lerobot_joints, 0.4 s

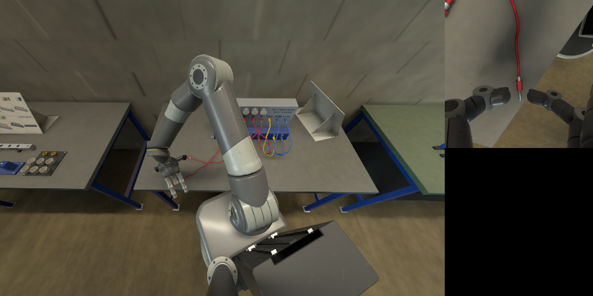R joints 5 49 43 120 -67 43 -115, 429 243 879, -5 0 -100, -100 -4 5, 23, tips 0 -24 158, 30 119 162, 0 22 160, -30 124 157. Torso joints 841. Base. Head -24 56. Camera 5 129 1698, 51 -22 -83, -40 -91 0
{"j1.pos": 4.6, "j2.pos": 48.6, "j3.pos": 42.9, "j4.pos": 120.2, "j5.pos": -66.5, "j6.pos": 42.5, "j7.pos": -115.5, "grip.pos": 15, "thumb_x.pos": 0.0, "thumb_y.pos": -24.3, "thumb_z.pos": 157.8, "index_x.pos": 30.3, "index_y.pos": 118.9, "index_z.pos": 162.0, "middle_x.pos": 0.0, "middle_y.pos": 22.0, "middle_z.pos": 160.1, "ring_x.pos": -30.3, "ring_y.pos": 124.4, "ring_z.pos": 156.8, "t1.pos": 841.4, "forward.pos": 0.0, "left.pos": 0.0, "turn_left.pos": 0.0, "pan.pos": -23.8, "tilt.pos": 56.5}

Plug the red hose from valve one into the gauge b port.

{"j1.pos": 3.5, "j2.pos": 50.0, "j3.pos": 42.6, "j4.pos": 119.3, "j5.pos": -67.6, "j6.pos": 42.8, "j7.pos": -118.0, "grip.pos": 15, "thumb_x.pos": 0.0, "thumb_y.pos": -24.7, "thumb_z.pos": 157.8, "index_x.pos": 30.3, "index_y.pos": 124.4, "index_z.pos": 156.4, "middle_x.pos": 0.0, "middle_y.pos": 22.1, "middle_z.pos": 160.5, "ring_x.pos": -30.3, "ring_y.pos": 124.7, "ring_z.pos": 156.5, "t1.pos": 841.4, "forward.pos": 0.0, "left.pos": 0.0, "turn_left.pos": 0.0, "pan.pos": -23.8, "tilt.pos": 56.5}
